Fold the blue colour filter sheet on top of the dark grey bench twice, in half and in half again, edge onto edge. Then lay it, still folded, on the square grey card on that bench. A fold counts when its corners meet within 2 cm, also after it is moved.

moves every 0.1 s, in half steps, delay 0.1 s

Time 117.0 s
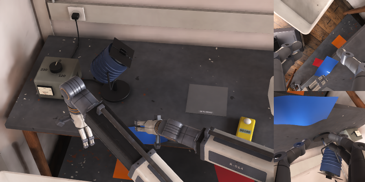C547 R490838523455565561411460476038t500472646i512527647m488527646e539798471 L433807483500600500456500590070t500545645i512457647m488457647e451753466

R531494550453520544500
R531500544453520543500
R529502536453520543500
R528504530452520541500
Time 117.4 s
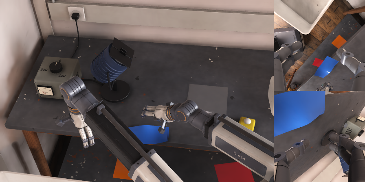C547 R496838532442567546427432506039t500471646i512528646m488528646e549797485 L433807483500600500456500590070t500545645i512457647m488457647e451753466

R527506526450520539500
R527508524450518539500
R526508520447516538500
R523510517447516536500
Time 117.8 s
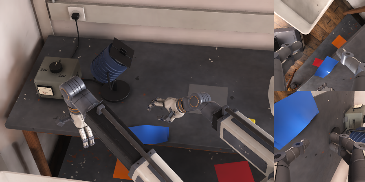C547 R501840537429563531450423541040t500471646i512528646m488528646e559800496 L433807483500600500456500590070t500545645i512457647m488457647e451753466

R520510516444514532500
R520512516442512531500
R520512514441510529500
R519512512442508525500
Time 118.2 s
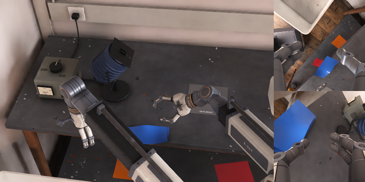C547 R505843540418555514472438573040t500471646i512528646m488528646e566806508 L433807483500600500456500590070t500545645i512457647m488457647e451753466

R516512508445506520500
R514508507454504515500
R509506502469502510500
R504502501483500504500
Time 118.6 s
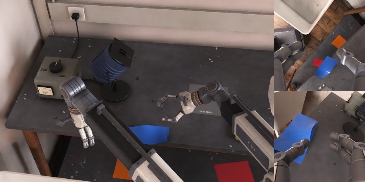C547 R507845541412547500480462590040t500471646i512528646m488528646e570812517 L433807483500600500456500590070t500545645i512457647m488457647e451753466

hold
R502498500498500500500
hold
hold
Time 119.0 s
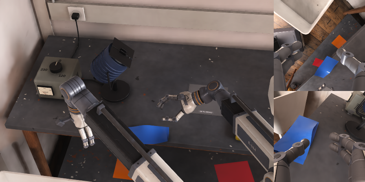C547 R508845542412547499480465592040t500471646i512528646m488528646e571813519 L433807483500600500456500590070t500545645i512457647m488457647e451753466

hold
hold
R499498496
hold
hold
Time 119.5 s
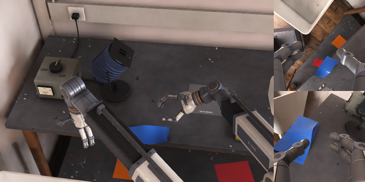C547 R507846541412547499480465592040t500471646i512528646m488528646e570813518 L433807483500600500456500590070t500545645i512457647m488457647e451753466

R501498498
hold
hold
R495498497
